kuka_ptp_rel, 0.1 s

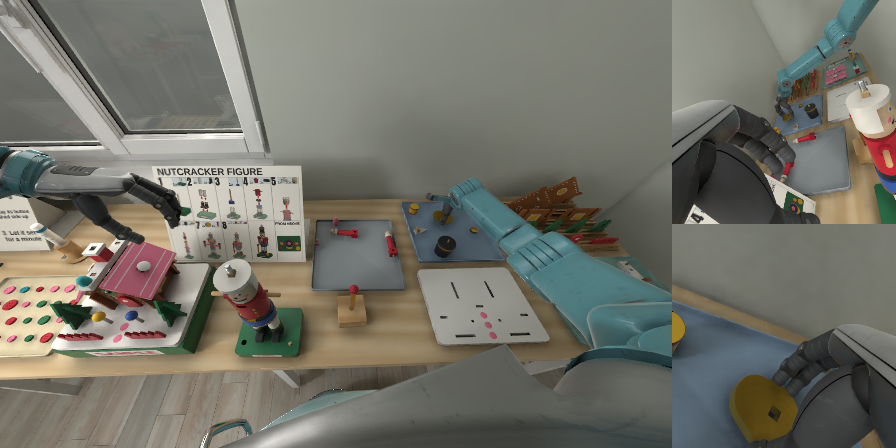R joints 40 40 -27 49 19 -51 50, 550 -564 33, 2 -2 -100, 68 -74 2, 52, tips 15 12 124, 24 79 125, 7 79 125. L joints 71 54 -55 88 124 -81 -44, 442 211 332, -21 -29 -93, -18 95 -26, 50, tips 15 -15 124, 24 -79 125, 6 -79 125. Torso joints 420. Base. Head -16 48. Camera 111 -22 625, 64 -18 -74, -28 -96 0

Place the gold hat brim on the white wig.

R: PTP_REL {A1 -0.13, A2 0.36, A3 0.15, A4 1.09, A5 0.11, A6 -0.87, A7 0.10}
R: GRIP(37.6)
L: GRIP(49.5)
